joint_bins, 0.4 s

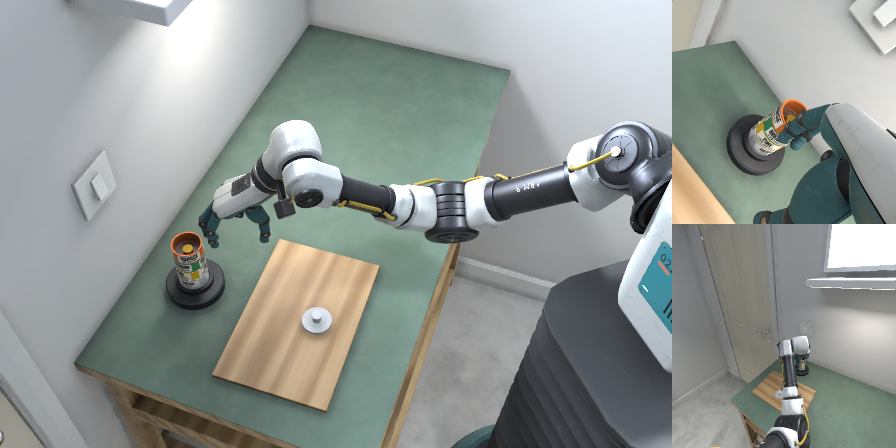R joints 35 30 92 20 -90 14, 563 -434 148, 0 0 -100, 96 -28 0, 71, tips 15 6 125, 24 91 126, 7 92 125, -10 40 66, -22 39 59. Torso joints 387. Base. Camera 661 352 1103, -21 -61 -76, -95 32 1

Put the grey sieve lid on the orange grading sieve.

88 98 189 87 102 156 98 128 138 128 128 116 128 128 116 128 128 128 128 128 128 128 128 128 128 128
